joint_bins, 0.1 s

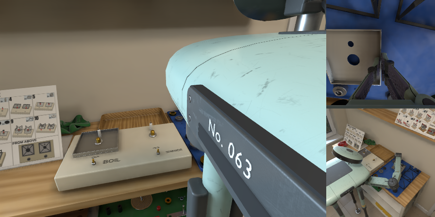R joints 70 104 -79 108 -73 96 116, 669 -110 35, -1 0 -100, -97 -24 1, 3. Torso joints 581. Base. Camera -74 233 443, 91 -13 -39, -15 -99 -4

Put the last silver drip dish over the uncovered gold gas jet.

128 130 131 126 131 130 127 0 128 128 128 128
